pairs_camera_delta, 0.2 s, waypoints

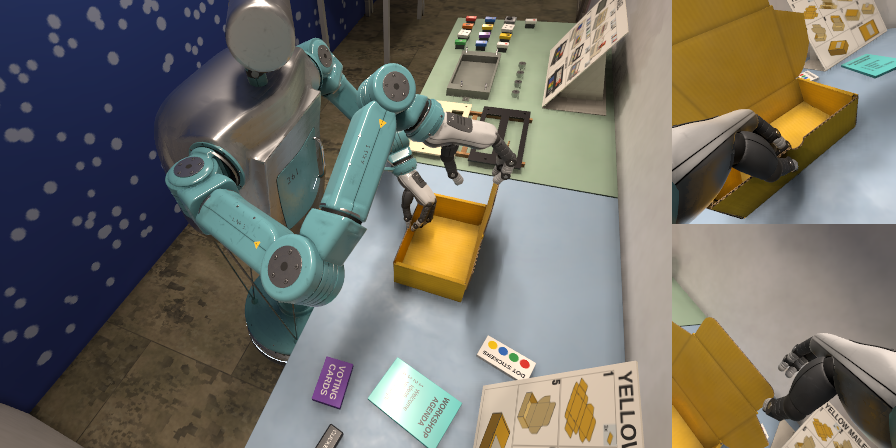R 239 -83 649, 36 65 67, 91 -10 -40, 46, tips 15 17 124, 21 77 125, 4 77 125. L 196 2 975, -9 84 54, -82 -37 43, 0, tips 16 -39 124, 22 -51 125, 4 -49 124. Base. Camera 1590, -11 -65 -75

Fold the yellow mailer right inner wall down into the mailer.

R: position x=+0 y=+0 z=+0 grip=+1 thumb thumb_x=+0 thumb_y=+0 thumb_z=+0 index index_x=+0 index_y=+0 index_z=+0 middle middle_x=+0 middle_y=+0 middle_z=+0 | L: position x=+1 y=+1 z=+1 rotation rx=+0.0 ry=+0.1 rz=+0.0 thumb thumb_x=+1 thumb_y=-32 thumb_z=-15 index index_x=-2 index_y=+15 index_z=-7 middle middle_x=+1 middle_y=+13 middle_z=-8
